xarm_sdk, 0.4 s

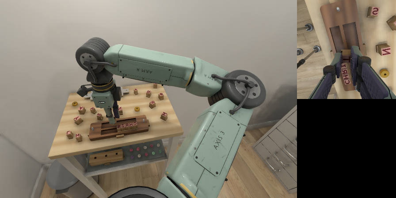R 578 57 83, 0 0 -100, 98 -21 0, 15. Base. Camera 237 -16 476, 72 -14 -68, -19 -98 0
arm.set_servo_cartesian([578.4, 56.6, 82.6, 179.9, -0.2, 77.9])
arm.set_gripper_position(109)
base.move(0.0, 0.0, 0.0)

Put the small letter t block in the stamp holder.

arm.set_servo_cartesian([565.7, 61.0, 73.3, 179.8, -0.3, 89.0])
arm.set_gripper_position(86)
base.move(-0.1, -0.2, 0.0)
